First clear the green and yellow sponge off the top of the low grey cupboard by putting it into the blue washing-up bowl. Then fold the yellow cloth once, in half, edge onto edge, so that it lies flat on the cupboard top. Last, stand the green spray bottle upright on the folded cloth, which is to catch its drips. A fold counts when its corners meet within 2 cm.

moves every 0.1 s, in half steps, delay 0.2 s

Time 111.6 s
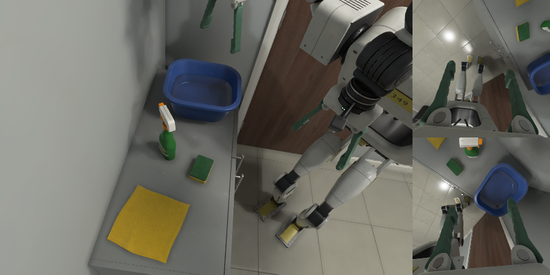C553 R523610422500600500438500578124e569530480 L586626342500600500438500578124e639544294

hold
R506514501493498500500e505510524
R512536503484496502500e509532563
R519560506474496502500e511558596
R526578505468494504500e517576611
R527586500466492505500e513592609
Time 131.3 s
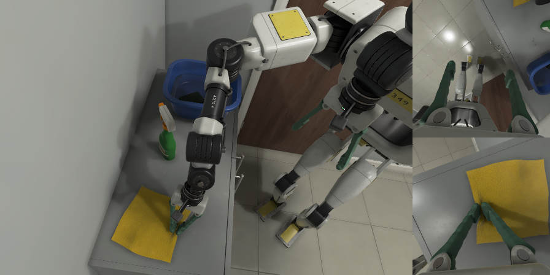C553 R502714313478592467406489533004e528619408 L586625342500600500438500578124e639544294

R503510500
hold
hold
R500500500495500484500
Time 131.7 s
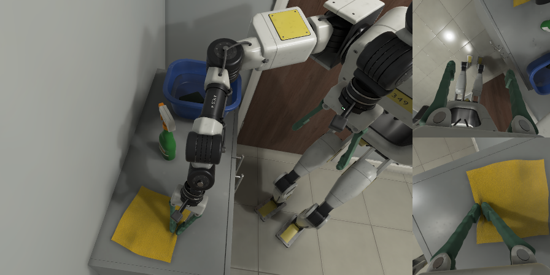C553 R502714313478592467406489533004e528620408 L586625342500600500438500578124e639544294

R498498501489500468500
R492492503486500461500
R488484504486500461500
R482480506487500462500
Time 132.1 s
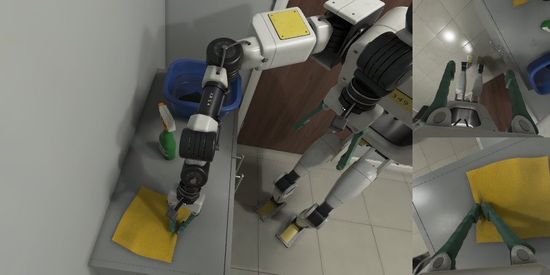C553 R502714313491593463406504533004e527620410 L586626342500600500438500578124e639544294

R479482505487500465500
R478484507488500469500
R474490509491500474500e521490440
R468490511494500482500e529488432
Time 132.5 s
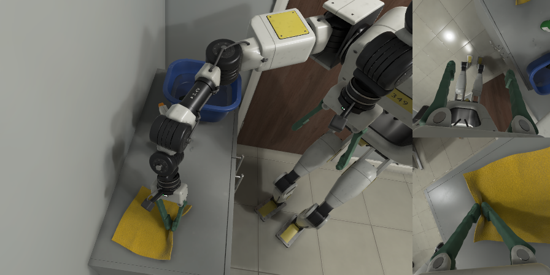C553 R498710315515588455411532531004e529621406 L586626342500600500438500578124e639544294

R459490512e532496435
R453492514500500503500
R447496516505500514500
R444498519507500520500
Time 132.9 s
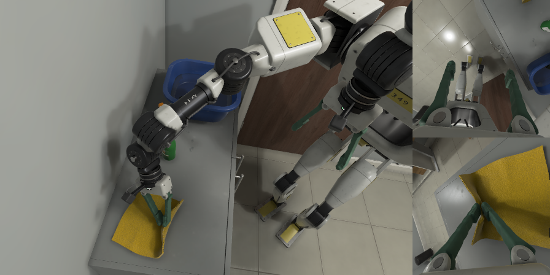C553 R490708317524584452414542530004e534619393 L586626342500600500438500578124e639544294

R444502519508500521500
R444504519507500522500
R446506517507500522500
R449508518508502521500
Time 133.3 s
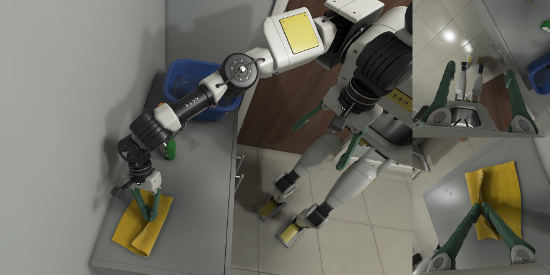C553 R477708322511589456409527531004e535619392 L586626342500600500438500578124e639544294

R455510516509502523500
R464516512508500524500
R472518508508500521500e482490530
R482514506507500517500e480488534
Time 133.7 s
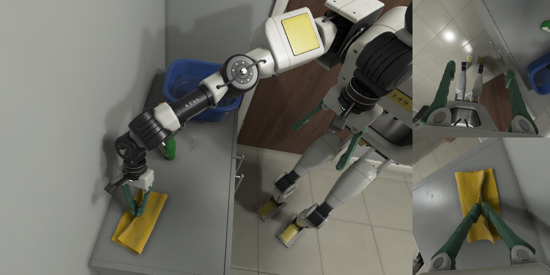C553 R468709325498592461406512533004e535619392 L586626342500600500438500578124e639544294

R491504502e490492520
Re498498507
Re501500502
Re501500502
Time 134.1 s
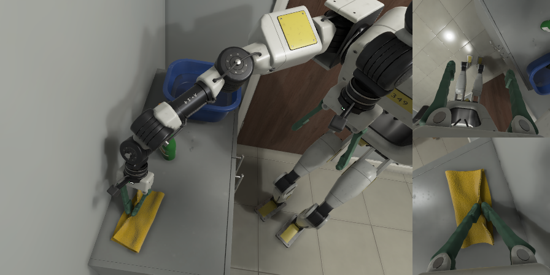C553 R465712326490593464405502533004e532617396 L586626342500600500438500578124e639544294

Re501500502
R500500500498500501500e498504501
R500500500500500500515e500500500
hold
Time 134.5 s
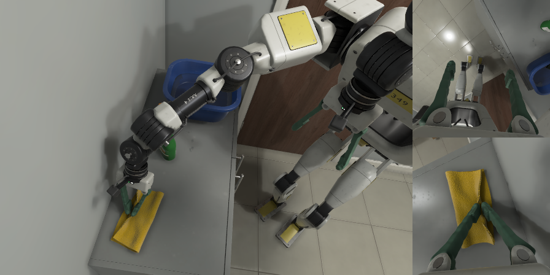C553 R465711325489592464405502533004e532617397 L586626342500600500438500578124e639544294

R500500500
hold
hold
hold
